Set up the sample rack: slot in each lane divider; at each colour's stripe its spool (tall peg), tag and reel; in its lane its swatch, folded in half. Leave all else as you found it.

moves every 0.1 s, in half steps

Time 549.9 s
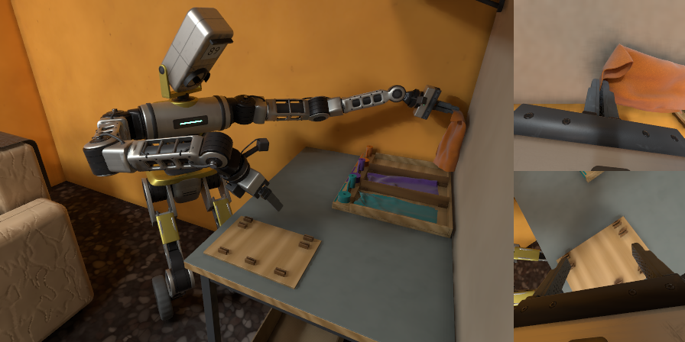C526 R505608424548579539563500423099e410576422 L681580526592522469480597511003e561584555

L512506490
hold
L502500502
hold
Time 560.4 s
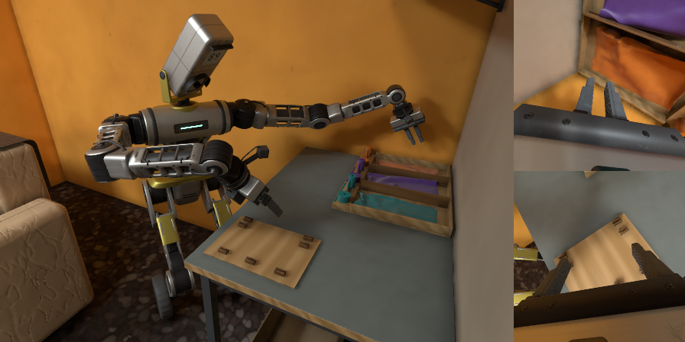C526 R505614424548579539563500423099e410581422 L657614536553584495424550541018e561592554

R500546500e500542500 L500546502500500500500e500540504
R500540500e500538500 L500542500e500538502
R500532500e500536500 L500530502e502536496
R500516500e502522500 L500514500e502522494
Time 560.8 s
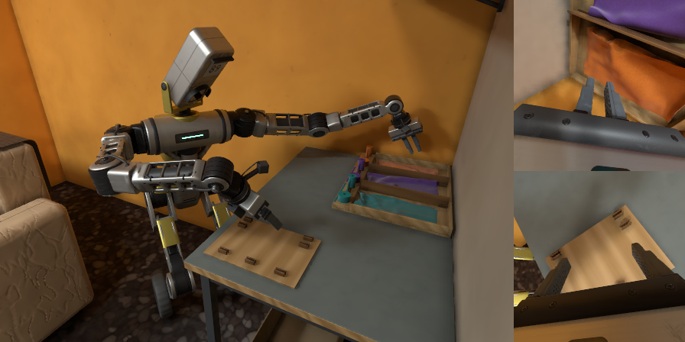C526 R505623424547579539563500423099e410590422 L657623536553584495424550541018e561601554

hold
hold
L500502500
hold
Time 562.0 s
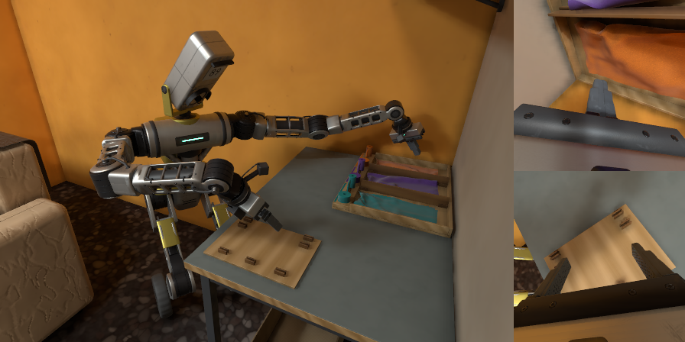C526 R505623424548579539563500423099e410591422 L661626538559581502442541570000e561602553

L514510505522524491500
L514510505522524493500
L512508506524522493500
L512508506524522493500
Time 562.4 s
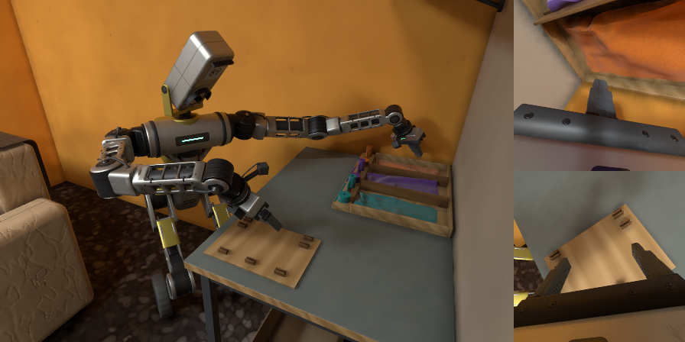C526 R505623424548579539563500423099e410591422 L663628539564577505457530585000e561604555

L514508507522524491500
L514510505522524493500
L514510503524524493500
L516514503520522493500
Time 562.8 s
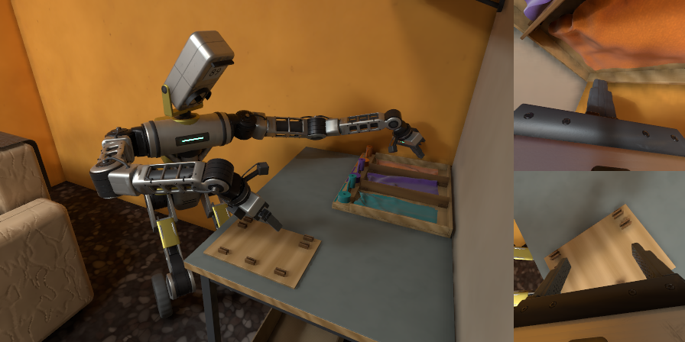C526 R505623424548579539563500423099e410591422 L666630540569572506475516596000e560605556

L516522505516518493500
L516526505512516492500
L516528503512516490500
L518526503512516490500
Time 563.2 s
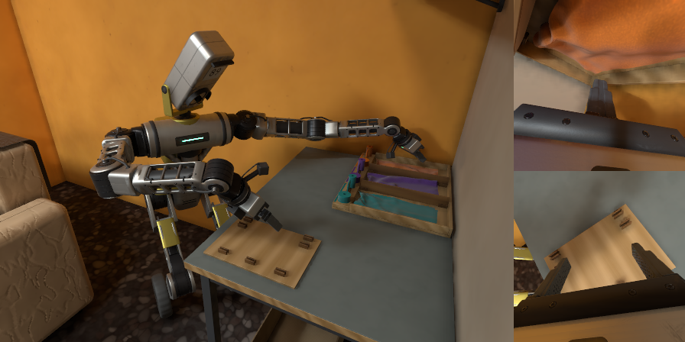C526 R505623424548579539563500423099e410591422 L670635541574567505488506599000e560607557

L518526503512516492500
L514524501508510496500
L508522500
L504520500
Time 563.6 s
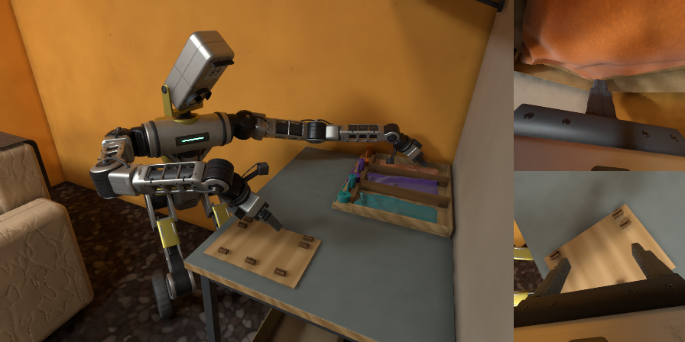C526 R505623424548579539563500423099e410591422 L673640541577564503496500600000e560608555

L500520500
L500514498
hold
hold
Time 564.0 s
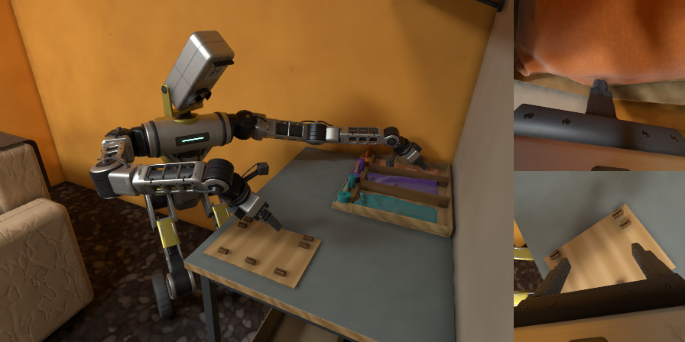C526 R505623424548579539563500423099e410591422 L673643541577564503496500600000e560609554

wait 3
L500502500
L500504500
hold
L500504500
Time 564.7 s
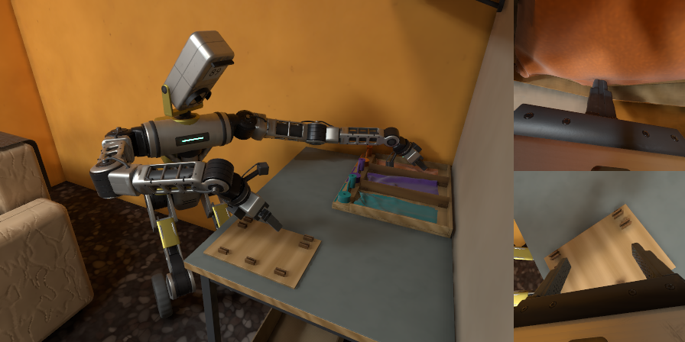C526 R505623424548579539563500423099e410591422 L673644541577564503496500600000e560609554

hold
L500504500
L498504500
L496504498
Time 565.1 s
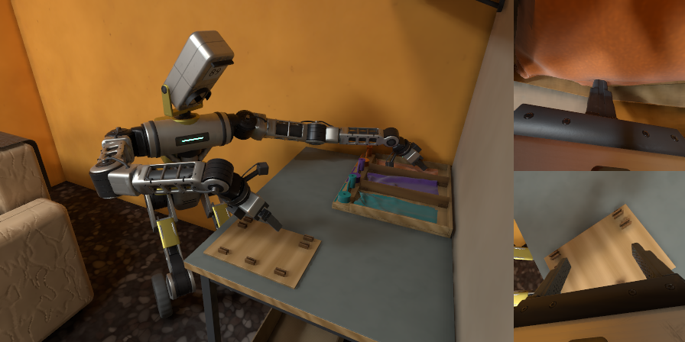C526 R505623424548579539563500423099e410591422 L673644541577564503496500600000e560610554

L494504496
L494504494
L494504492
L494504492
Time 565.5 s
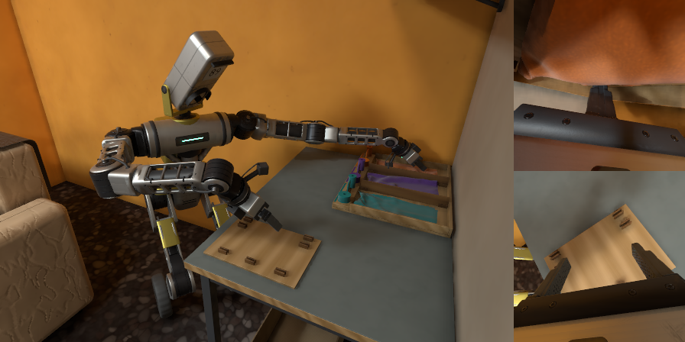C526 R505623424548579539563500423099e410591422 L672644540577564503496500600000e559610556

L492504494
L492504494
L494504494
L494504494
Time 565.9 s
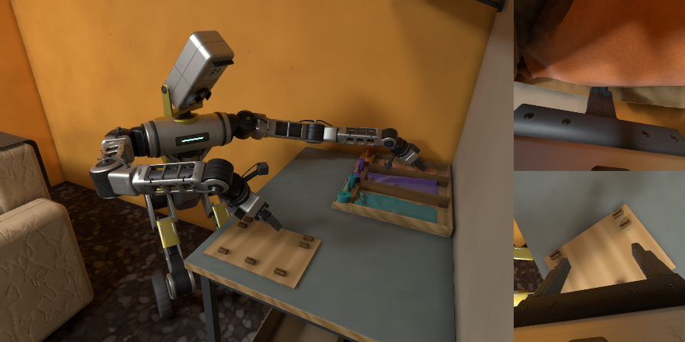C526 R505623424548579539563500423099e410591422 L670644539577564503496500600000e559610558

L492502492
L492504492
L494504494
hold
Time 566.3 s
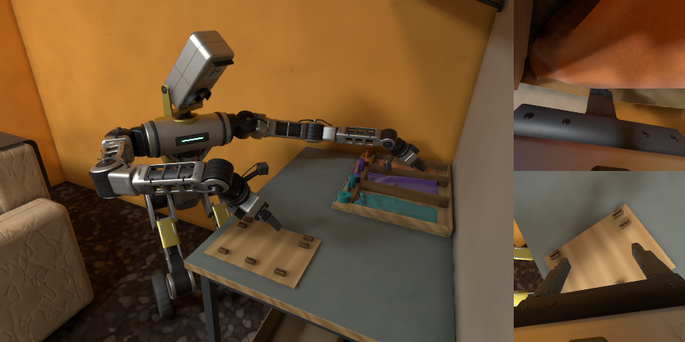C526 R505623424548579539563500423099e410591422 L669644538577564503496500600000e559610560

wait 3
L500502498
L498502500
L494502502
L492502502
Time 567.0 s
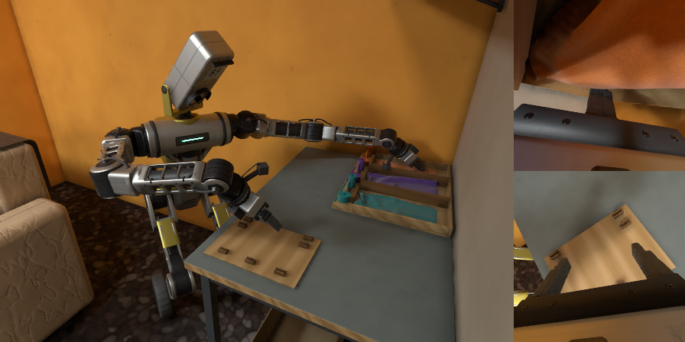C526 R505623424548579539563500423099e410591422 L668644538577564503496500600000e559609561

L492502502
L492500504
L492500504
L492502502
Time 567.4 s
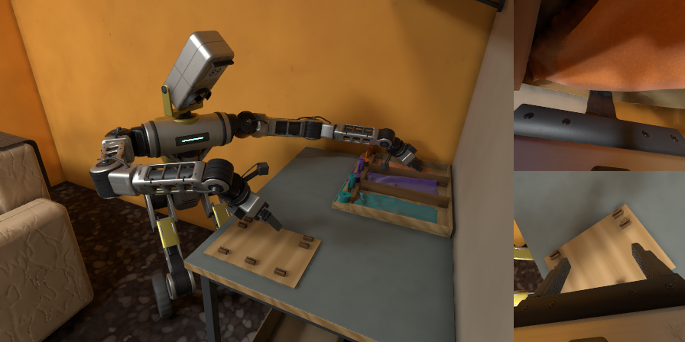C526 R505623424548579539563500423099e410591422 L667644538577564503496500600000e558608564

L492500502
L494500504
L494502504
L492500502
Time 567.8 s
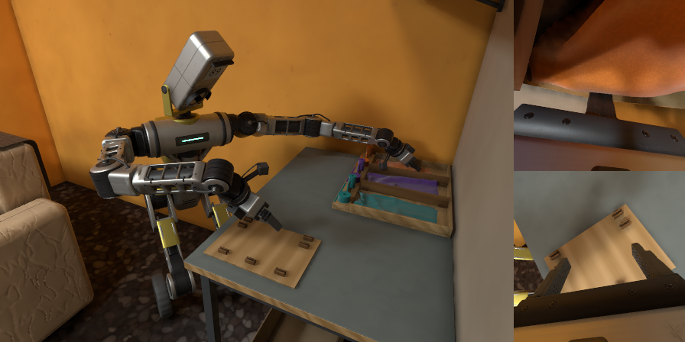C526 R505623424548579539563500423099e410591422 L665644539577564503496500600000e557606567

L492500502
hold
hold
hold
L502494500500500500522
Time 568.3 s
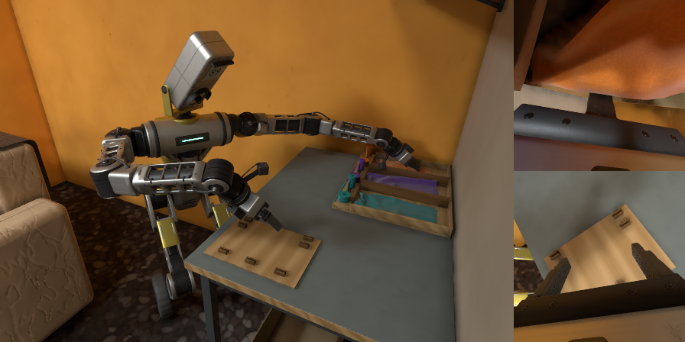C526 R505623424548579539563500423099e410591422 L664644539577564503496500600000e557604568

L506488500
L508484498
L508486496
L518490497
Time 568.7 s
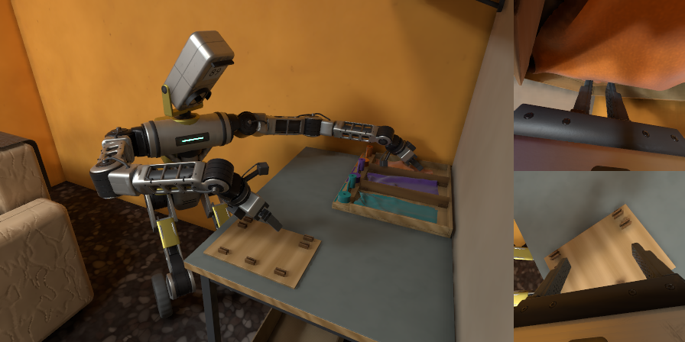C526 R505623424548579539563500423099e410591422 L666641539576564503496500600022e558605566

L528496495
L532500493
L530502495
L518512497
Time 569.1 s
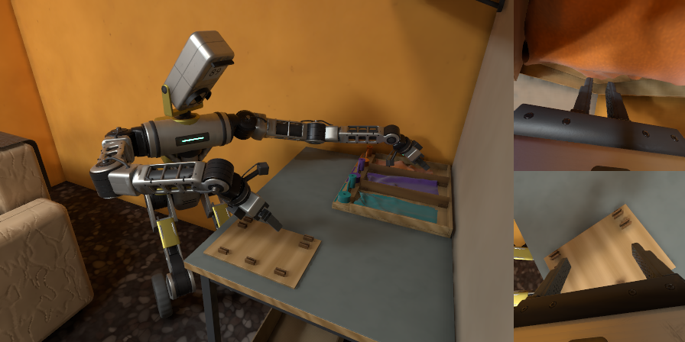C526 R505623424548579539563500423099e410591422 L672641538576565503496500600022e560609554

L506520498
L500514502
L500506502
hold
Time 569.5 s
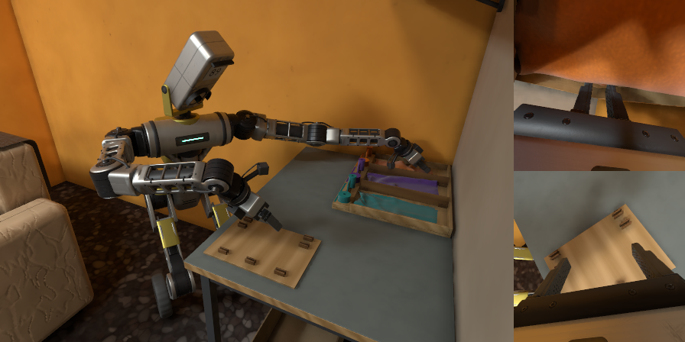C526 R505623424548579539563500423099e410591422 L673644538577564503496500600022e560610552

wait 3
L500502500
L500504500
hold
L500506500
hold
hold
L500506500500500500490
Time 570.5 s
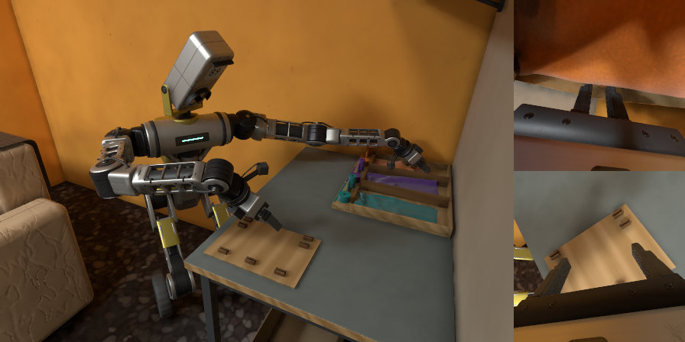C526 R505623424548579539563500423099e410591422 L673644538577564503496500600022e560610552

L500504500500500500490
L500504500502500502494
L500506500502500502494
L500506500500500500495
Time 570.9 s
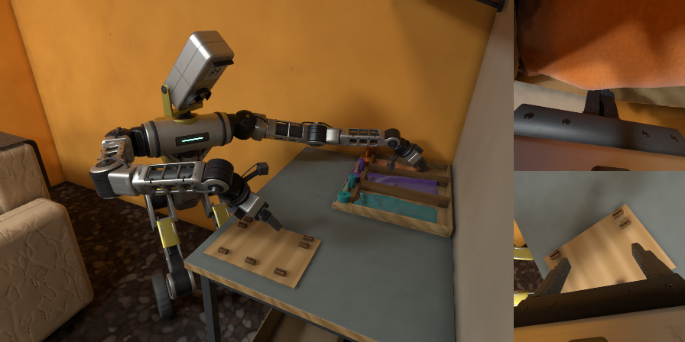C526 R505623424548579539563500423099e410591422 L673644538577564503496500600002e560610552

L500504500
L500504500500500502500
hold
L500506500
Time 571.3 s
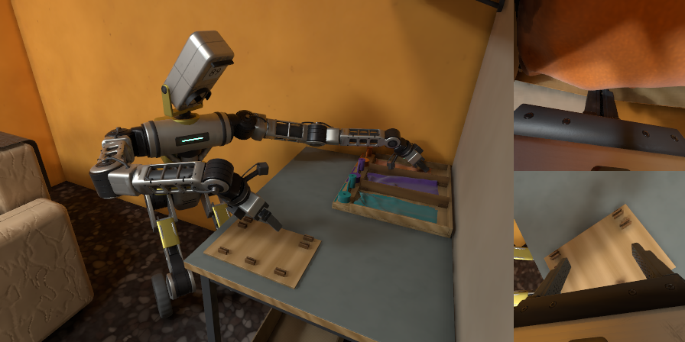C526 R505623424548579539563500423099e410591422 L673644538577564503496500600002e560610552

hold
hold
L498496498
L498484496
L498476496
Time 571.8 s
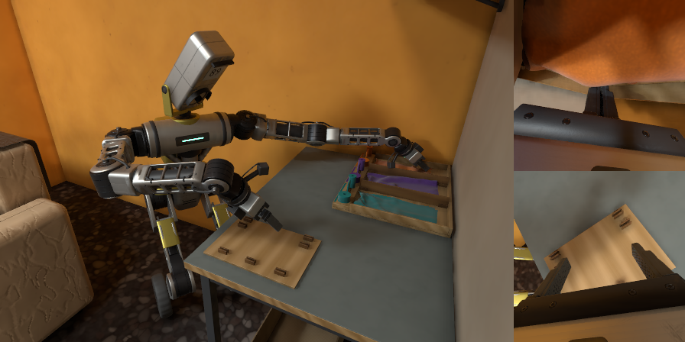C526 R505623424548579539563500423099e410591422 L673642537577564503496500600002e560610552

L494472496
L486476489
L479476479
L473474475
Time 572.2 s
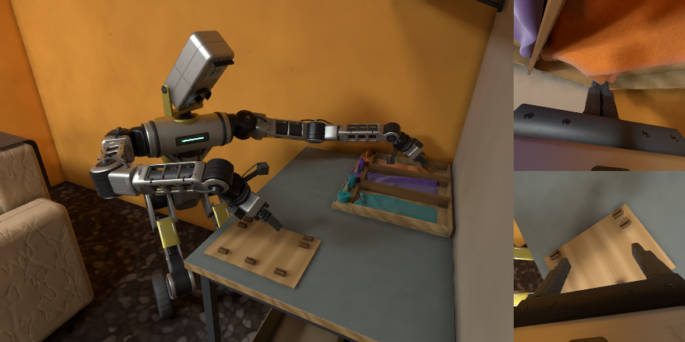C526 R505623424548579539563500423099e410591422 L669636534577564503496500600002e560609556

L471474475500500502500
L473476477
L479480479
L486488487
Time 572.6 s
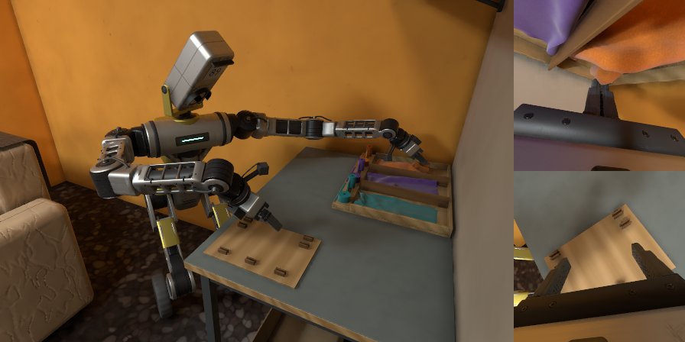C526 R505623424548579539563500423099e410591422 L664631529576565503496500600002e559607561

hold
hold
hold
hold
L506512510
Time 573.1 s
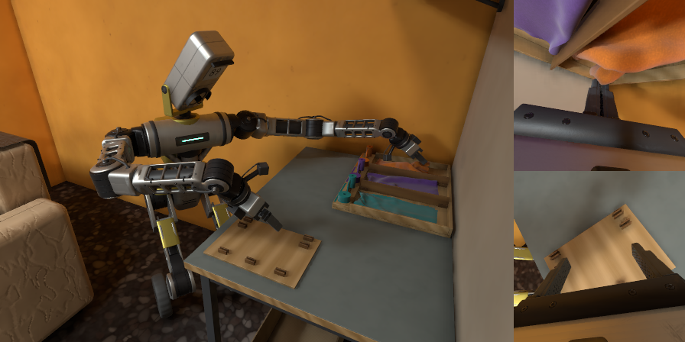C526 R505623424548579539563500423099e410591422 L664631529576565503496500600002e559606561

L509526520
L509534524
L509534520
L505530514500502498500
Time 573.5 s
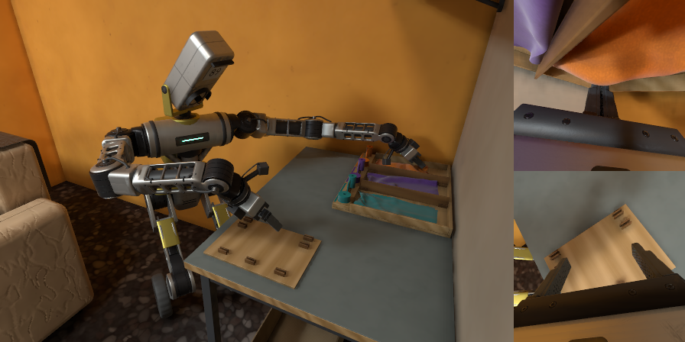C526 R505623424548579539563500423099e410591422 L666638534576565503496500600002e558607563

L502528506500504496500
L500524504500504496500
L500522502500504496500
L500514502
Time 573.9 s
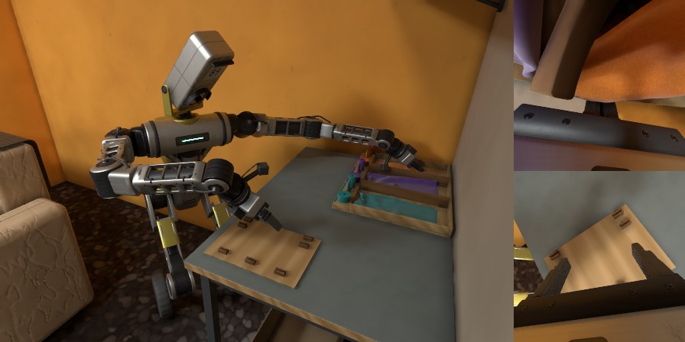C526 R505623424548579539563500423099e410591422 L666643535578562501499500600002e558607565

hold
hold
hold
hold
L500502500
hold
L500504500
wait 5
L502504500
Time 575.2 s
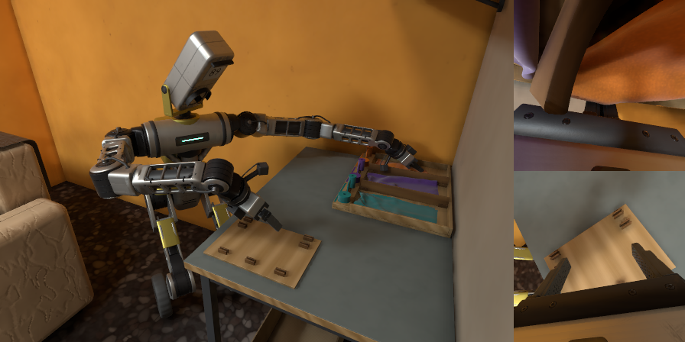C526 R505623424548579539563500423099e410591422 L666643535579562501499500600002e558607566

L506506502
L510504502
L512504502
L514506503
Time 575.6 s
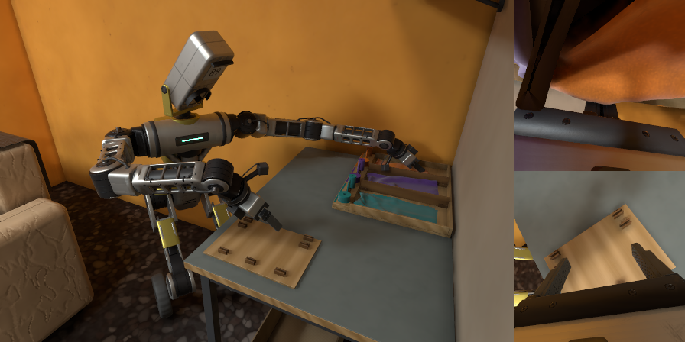C526 R505623424548579539563500423099e410591422 L667643535578562501499500600002e558609563

L514506503
L512504502
L512504502
L512506502
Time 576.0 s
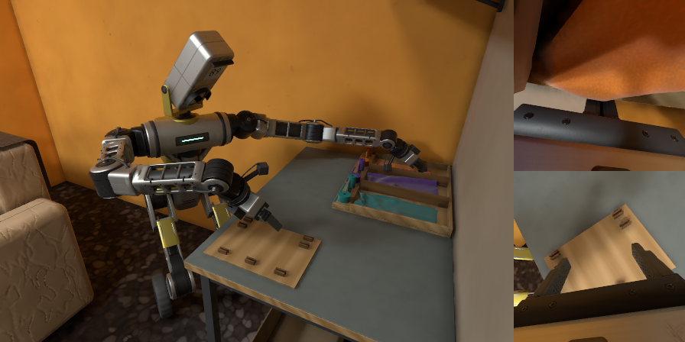C526 R505623424548579539563500423099e410591422 L670643536578562501499500600002e559610559

L512506502
L512504502
L514504503
L512506500
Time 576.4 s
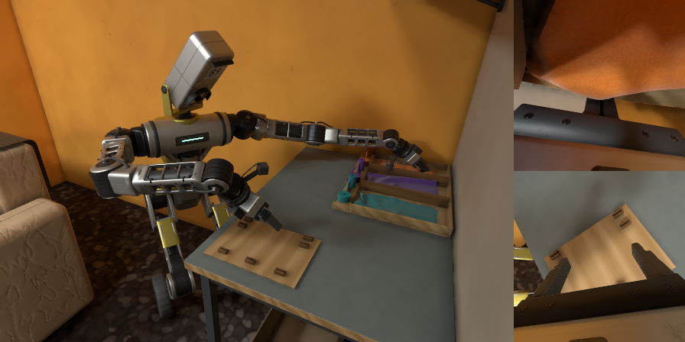C526 R505623424548579539563500423099e410591422 L673643537578562501499500600002e560611554

L512504502
L512504502
L514504503
L510504500
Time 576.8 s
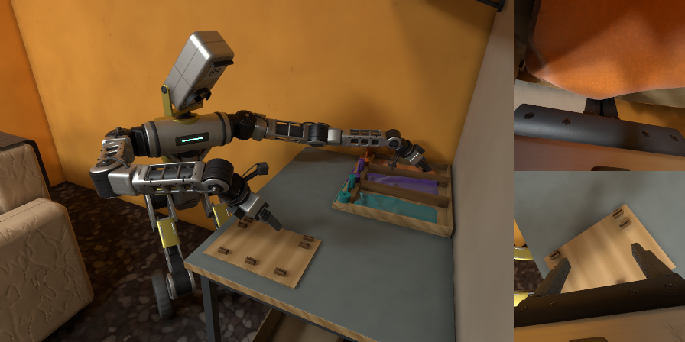C526 R505623424548579539563500423099e410591422 L675644537578562501499500600002e561609547

hold
hold
hold
L500504502500500500515
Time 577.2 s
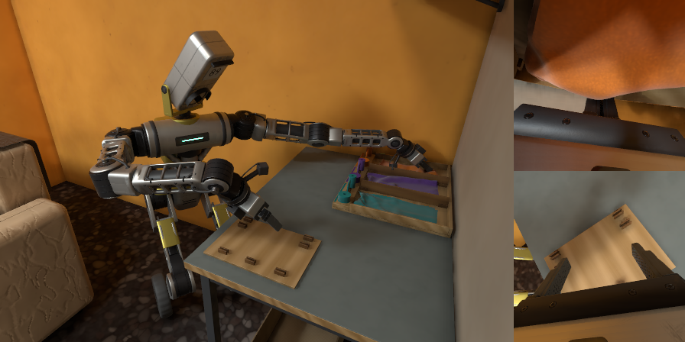C526 R505623424548579539563500423099e410591422 L676644537579562501499500600002e561608545

L500500502500500500514
L500498502
L498496500
L498494500
